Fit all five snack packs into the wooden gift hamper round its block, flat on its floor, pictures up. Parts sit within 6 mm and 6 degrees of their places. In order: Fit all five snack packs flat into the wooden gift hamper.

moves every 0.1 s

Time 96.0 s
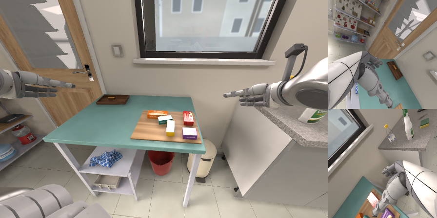C531 R576546348447543573585534541104t509490633i525612635m507613635r489613631e643555257 L414535343541542581591475467104t509510633i525388635m506387635r489387631e360565268

R500499498 L500499498
R500498498 L500497498
R500494499e500496500 L501494499e500494501
R501489499e500491500 L501489499e500489501
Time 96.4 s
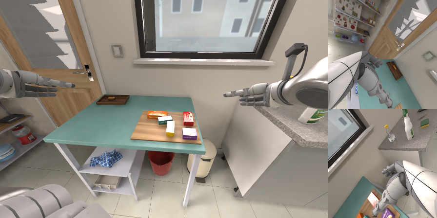C531 R576546348447544573585534541104t509490633i525612635m507613635r489613631e643555257 L414535343541542581591475467104t509510633i525388635m506387635r489387631e360565269

R501485498e500486500 L500485498e500486500
R500481498e500483500 L500480498e500482501
R500476499e499478501 L501476498e500477501
R500473499e499475501 L501473499e500474502
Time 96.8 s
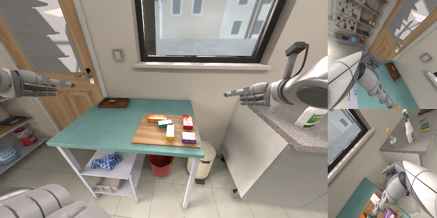C531 R576545348447544573585534541104t509490633i525612635m507613635r489613631e643556257 L414534343541542581591475467104t509510633i525388635m506387635r489387631e360566269

R501474498e500476500 L500474499e500475501
R501476498e500477500 L500475498e500476501
R500478498e500479500 L500477498e500478501
R500481499e500483501 L501481498e500482501
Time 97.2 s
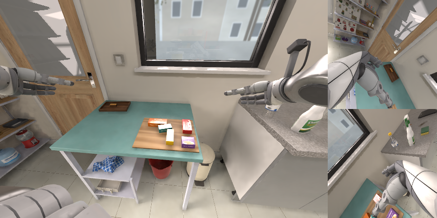C531 R576544348447544573585534541104t509490633i525612635m507613635r489613631e643554257 L414533343541542581591475467104t509510633i525388635m506387635r489387631e359564269

R500480499e500482501 L501481499e500482500
R500478499e500479500 L500478499e500479500
R501479498e500480500 L500478498e500479500
R501479498e500481500 L500478498e500479501
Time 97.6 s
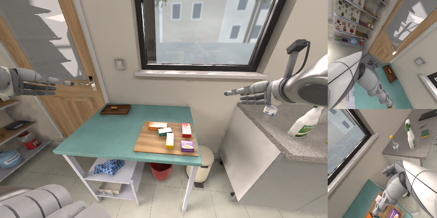C531 R576544348447544573585534541104t509490633i525612635m507613635r489613631e643555257 L414533343541542581591475467104t509510633i525388635m506387635r489387631e360565269

R500482498e500483500 L501482498e500482500
R500483498e500484500 L501483498e500484500
R500480499e500482500 L500480498e501480500
R501477498e500479500 L500477498e500478500
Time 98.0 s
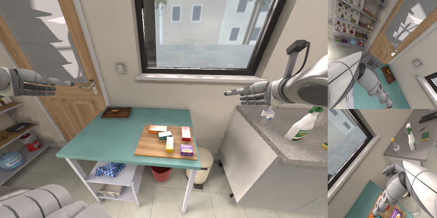C531 R576545348447544573585534541104t509490633i525612635m507613635r489613631e643555257 L414533343541542581591475467104t509510633i525388635m506387635r489387631e360565269

R501477498e500478500 L501476498e500477501
R500477498e500479500 L501477498e500478501
R500477499e500479501 L500478499e500478500
R500479499e500480500 L500479499e500479500
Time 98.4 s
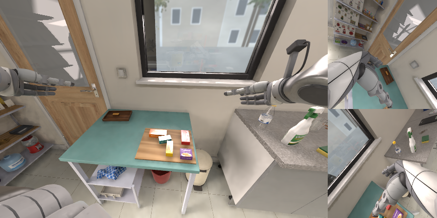C531 R576544348447544573585534541104t509490633i525612635m507613635r489613631e643555258 L413533343541542581591475467104t509510633i525388635m506387635r489387631e360565269

R501480498e500481500 L501479498e500480501
R501478498e500480500 L501478498e500479501
R500477498e500479500 L500477498e500478500
R500480498e500480500 L500479498e500480499
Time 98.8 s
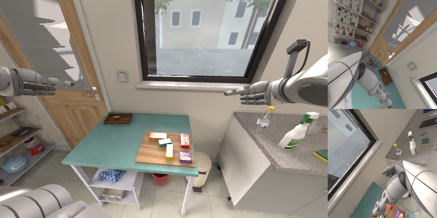C531 R576544348447544573585534541104t509490633i525612635m507613635r489613631e643555257 L413533343541542581591475467104t509510633i525388635m506387635r489387631e359565269

R500484498e500483499 L500483498e500482497
R501488498e500488499 L501488498e500487498
R501493498e500494500 L501493498e500493500
hold
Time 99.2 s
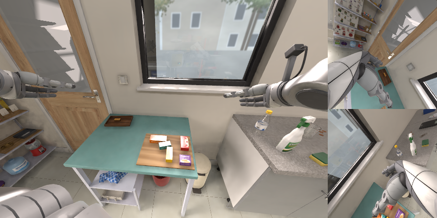C531 R576546348447544573585534541104t509490633i525612635m507613635r489613631e643555257 L414535343541542581591475467104t509510633i525388635m506387635r489387631e360565268

hold
hold
hold
hold
B500505499
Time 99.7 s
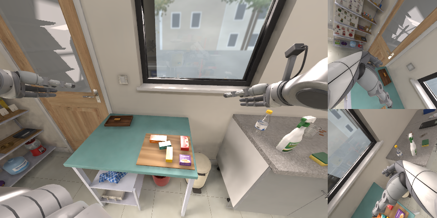C531 R576546348447544573585534541104t509490633i525612635m507613635r489613631e643555257 L414535343541542581591475467104t509510633i525388635m506387635r489387631e360565268

B500513497
B499522495
B499531493
B499540491
